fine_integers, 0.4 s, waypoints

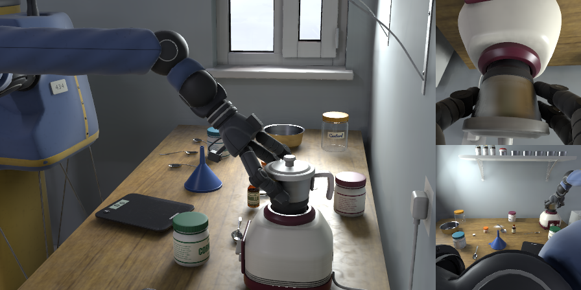R 999 -556 207, 70 -3 -71, 4 100 1, 72, tips 0 -50 176, 15 44 178, -15 46 178. Base. Camera 1187 -1564 618, -30 91 -30, 95 31 -2
99947,-55573,20680,543,23621,-146,7222,0,-4986,17629,1517,4370,17796,-1517,4601,17784,0,0,0

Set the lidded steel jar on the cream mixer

99834,-55599,19918,540,23606,-145,5751,0,-1802,16937,1517,1889,17295,-1517,2114,17290,1,-4,2
